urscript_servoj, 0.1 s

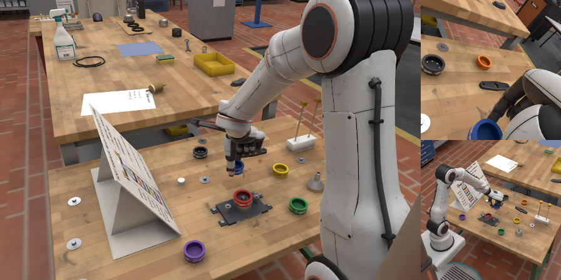R joints 0 17 121 -72 30 89, 625 -75 105, 1 -1 -100, 76 -65 1, 32, tips 21 30 177, 22 103 178, 9 64 89, -14 61 80, -31 60 72. Torso joints 505. Base. Camera -100 295 725, 78 -30 -55, -34 -94 3
servoj([0.0060, 0.2985, 2.1048, -1.2609, 0.5233, 1.5461])
rq_move(194)
set_thumb([0.021, 0.030, 0.177])
set_index([0.022, 0.103, 0.178])
set_middle([0.009, 0.064, 0.089])
set_ring([-0.014, 0.061, 0.080])
set_little([-0.031, 0.060, 0.072])
set_torso([0.505])
set_base([0.000, 0.000, 0.0000])

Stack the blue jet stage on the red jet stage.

servoj([-0.0041, 0.2201, 2.2065, -1.2799, 0.5200, 1.5751])
rq_move(223)
set_thumb([0.022, 0.042, 0.175])
set_index([0.023, 0.091, 0.176])
set_ring([-0.015, 0.061, 0.080])
set_little([-0.031, 0.059, 0.073])
